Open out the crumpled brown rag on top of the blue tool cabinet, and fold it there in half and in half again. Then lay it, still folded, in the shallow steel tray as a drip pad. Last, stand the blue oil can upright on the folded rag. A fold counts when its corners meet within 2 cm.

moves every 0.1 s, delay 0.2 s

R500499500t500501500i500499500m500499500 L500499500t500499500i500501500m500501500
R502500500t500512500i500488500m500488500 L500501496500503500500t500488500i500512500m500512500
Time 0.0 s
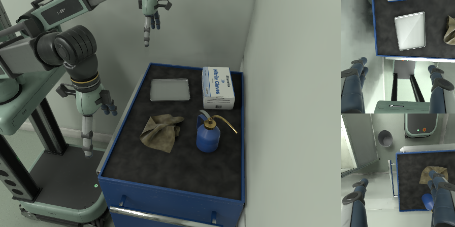C543 R454624367500600501519499598126t500425646i512574647m488574647e435573379 L480624498500600500480501402126t500575645i512426647m488426647e458574503

R504502501500499500500 L500504490500506500500i500512500m500512500
R507505502500497500500t500510499i500490499m500490499 L501507482500512500500t500490500i500511500m500511500
R510507502500496500500t500507499i500490499m500490499 L502508475500517500500t500493500i500511500m500511500
R512508503500495500500t500506500i500489500m500489500 L503510470500521500500t500494500i500511500m500511500
R513509502500495500500t500506500i500488500m500488500 L503511468500522500500t500494500i500511500m500511500
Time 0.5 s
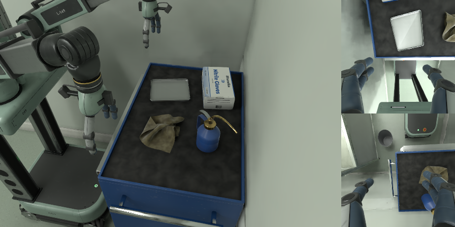C543 R456625368500600501518499598105t500438646i512560647m488560647e436573379 L480626494500600501472501404106t500562646i512440647m488440647e458575501

R513510502500495500500t500506500i500488500m500488500 L504512467500523500500t500494500i500511500m500511500
R514510501500495500500t500507500i500488500m500488500 L505512467499523500500t500493500i500511500m500511500
R514511501500495500500t500508500i500488500m500488500 L504511467499523500500t500492500i500511500m500511500
R514510502500494500500t500509500i500488500m500488500 L504512467499522500500t500491500i500512500m500512500
R513510502500494500500t500509500i500488500m500488500 L503511466500522500500t500491500i500512500m500512500
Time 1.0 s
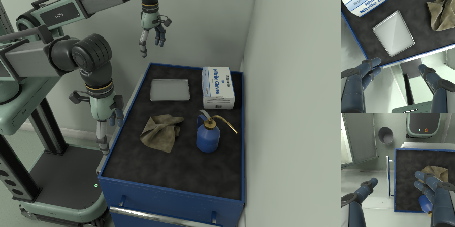C543 R462630368500600501510499600074t500449646i512540647m488540647e442578380 L482631480500600500440500420075t500551646i512458647m488458647e461579487

R513510502500495500500t500509500i500494500m500494500 L503511466500522500500t500491500i500512500m500512500
R513511502500495500500t500509500i500495500m500495500 L503510466500523500500t500491500i500513500m500513500
R513510502500495500500t500512500i500496500m500496500 L502511466499523500500t500489499i500513499m500513499
R513509502500495499500t500512500 L502511467499523500500t500488499i500512499m500512499
R513509502500495499500t500505499i500494499m500494499 L502511467499523500500t500488500i500506500m500506500
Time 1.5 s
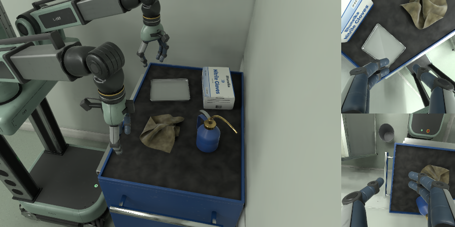C543 R467635369500600501503499600051t500462646i512530647m488530647e446581380 L483636467500600501420500440046t500539646i512475647m488475647e462582477

R514510502500495500500t500504500i500499500m500499500 L503512467500523499500t500488500i500504500m500504500
R514510503500495500500t500506499i500496499m500496499 L503512465500523499500t500488500i500502500m500502500
R514510503499495500500t500502500i500502500m500502500 L503512465500522500500t500497499i500504499m500504499
R513510503499495500500 L503512465499522500500t500492497i500509498m500509498
R515511502500494500500 L503514465499522500500t500497500i500501500m500501500
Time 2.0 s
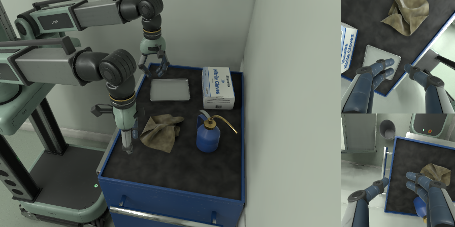C543 R472639370500600501495499600035t500473645i512525646m488525646e451584380 L485641453501600500405501470019t500520646i512484646m488484646e464586465

R517513502500494500500 L503518463499523499500t500492498i500504499m500504499
R519515503501493500500 L503524461500523499500t500499501i500496501m500496501
R521517505501493500500 L503528460500523498500
R522519506501493500500 L503531459499523498500t500502502
R522519506501492500500 L504533459499523498500t500501501
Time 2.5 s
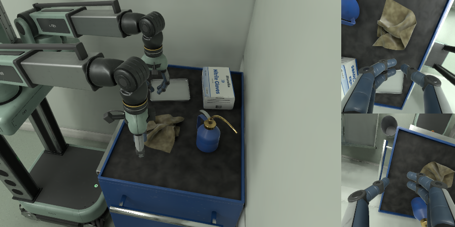C543 R479645370500600501487499599038t500472645i512527646m488527646e457588381 L486649437501600500400501502010t500515644i512488646m488488646e466592452

R520517505501493499500 L504531462499520498500
R517515505501494499500 L504526469499517498500
R511510504 L502517479500512499500
R506505503500498500500 L501508489
L500503496
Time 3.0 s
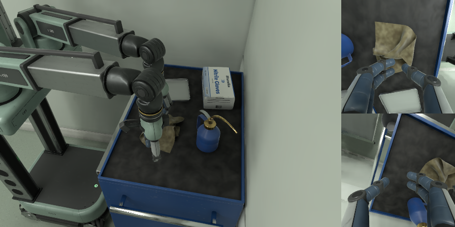C543 R488652372500600503477497597038t500472645i512527646m488527646e465595381 L488661421503600499405504531013t500516645i512485646m488485646e467603438

hold
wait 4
R499498501 L500498502
hold
hold
L500498501
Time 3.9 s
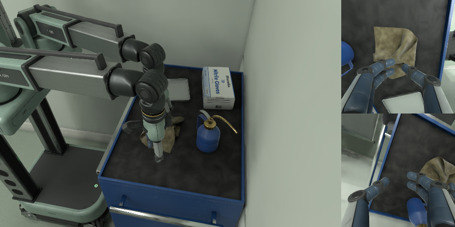C543 R489653373500600502476498597038t500472645i512527646m488527646e466596382 L488663419503600499406504535013t500516645i512485646m488485646e467605435

hold
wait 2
L500507501
L500516501
L501526501
L501530501
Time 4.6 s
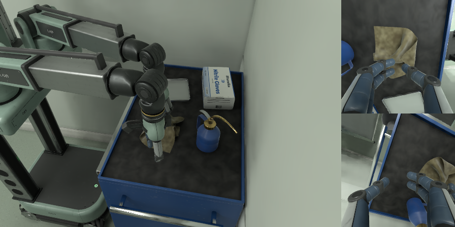C543 R488653373500600502476498597038t500472645i512527646m488527646e466596382 L488664420503600499406504535013t500516645i512485646m488485646e467605436

L501529501
L500524501
L500519501
L499514501
hold
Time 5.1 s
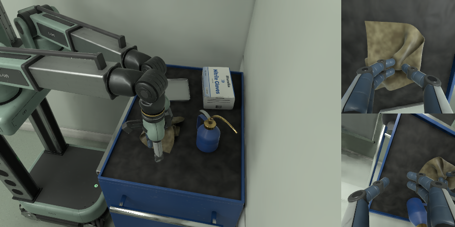C543 R488653373500600502476498597038t500472645i512527646m488527646e466596382 L489676420503600499406504535013t500516645i512485646m488485646e467616436

hold
hold
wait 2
L494501502t500506500i500493501m500493501
L489501504t500518500i500478500m500478500
L483502506t500527501i500465499m500468500
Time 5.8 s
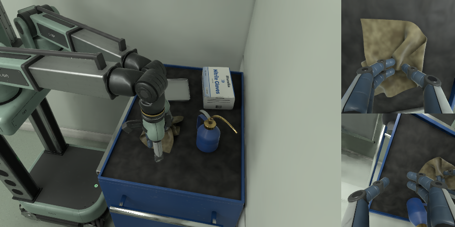C543 R488653373500600502476498597038t500472645i512527646m488527646e466596382 L489678420504600499406504535013t500516645i512485646m488485646e467617436

L481502507t500536499i500458497m500454496
L481502507t500534497i500460493m500457494
L483503507t500529496i500470493m500466493
L488502505t500518496i500481494
L494499503i500491498m500493498
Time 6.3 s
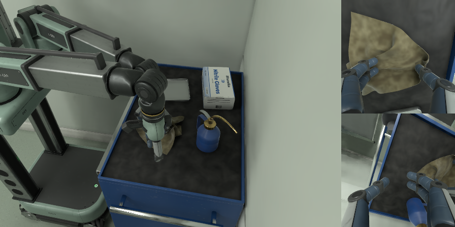C543 R488653373500600502476498597038t500472645i512527646m488527646e466596382 L483678422504600499406504535092t500552645i512443645m488442645e461618438

L498493501t500495502i500509504m500512504
L500486500t500489503i500518506m500519506
L501478500t500491504i500514506m500514506
L501473500t500486503i500515504m500514504
L500477500t500479502i500517503m500517503
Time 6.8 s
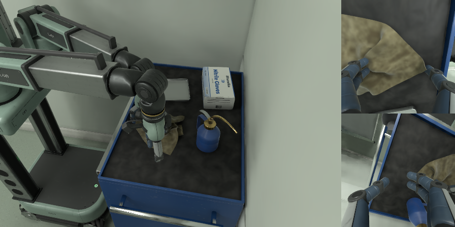C543 R488653373500600502476498597038t500472645i512527646m488527646e466596382 L480676423503600499406504535106t500560644i512438645m488438645e459615439

Lt500477499i500518501m500519501
Lt500483498i500514500m500515500
L500498501t500516499i500498499m500498499
Lt500519500i500487499m500487499
Li500487499m500487499
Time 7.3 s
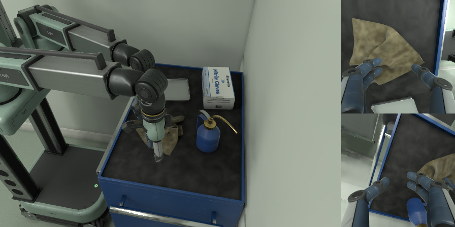C543 R488653373500600502476498597038t500472645i512527646m488527646e466596382 L480670423503600499406504535060t500536646i512459648m488459648e459611439

hold
hold
R503504510500503500500 L498499503500498500500t500484500i500511500m500511500
R507511520500507500500 L497499505500495500500t500485500
R512520534500512500500 L495498508500492501500t500490500i500511500m500512500
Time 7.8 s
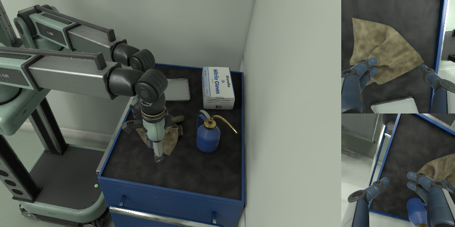C543 R488653373500600502476498597038t500472645i512527646m488527646e466596382 L480670423503600499406504535091t500554646i512447647m488447647e459611439

R516527543500516500500 L493498511500489501500i500512500m500512500
R517531550500518500500 L490499512500486501500t500499500i500512500m500512500
R516533551500519500500 L487500511500485501500t500497500i500512500m500512500
R513528546500517500500 L486501508500486501500t500489500i500505500m500505500
R510523538500514500500 L487502506500488500500t500488500i500505500m500505500
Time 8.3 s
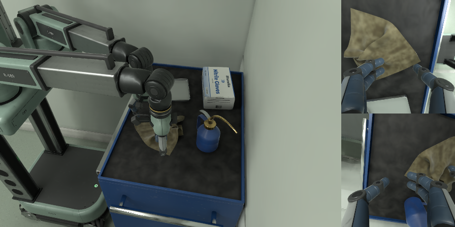C543 R493662386500600502492498600038t500472645i512527646m488527646e470603393 L478670426503600499403503523060t500541646i512464647m488464647e457611442

R506513524 L491501503500492500500t500494499i500506499m500506499
R503507513 L495500502t500496500i500503500m500503500
Lt500498500i500501500
Lt500498500
hold
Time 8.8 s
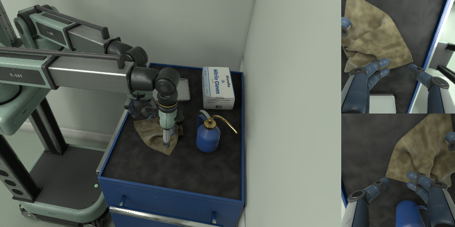C543 R498670400500600502510498599038t500472645i512527646m488527646e473611405 L473670428502600499400502508039t500530646i512473647m488474646e453611444

hold
R500505500 L500506500
R500512500 L500512500
R500517500 L500517500
R499517501 L500517500
R499514501 L499515501
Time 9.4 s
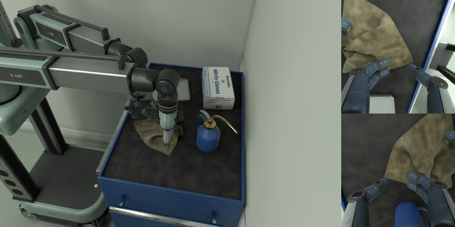C543 R498672400500600502510498599038t500472645i512527646m488527646e473613405 L473672428502600499400502508038t500528646i512473647m488473647e453613444

R500511501 L499511501
L499506501
hold
hold
hold
